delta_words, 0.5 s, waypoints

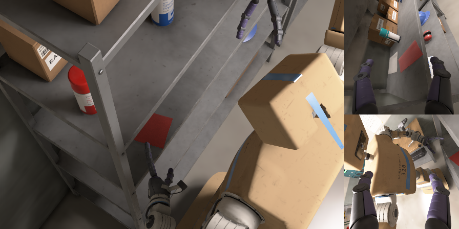R 220 1083 698, -12 56 -82, -52 67 54, 126, tips 0 -74 146, 0 74 147. L -39 1487 503, -3 34 94, 48 83 -29, 126, tips 0 75 146, 0 -74 147. Camera 2578, 0 91 40, 100 0 0

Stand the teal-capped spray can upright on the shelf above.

R right 9 down 108 away 26 tipnear 24 cw 47 tipright 51t500500500i500500500 L right 0 tipaway 0i500500500
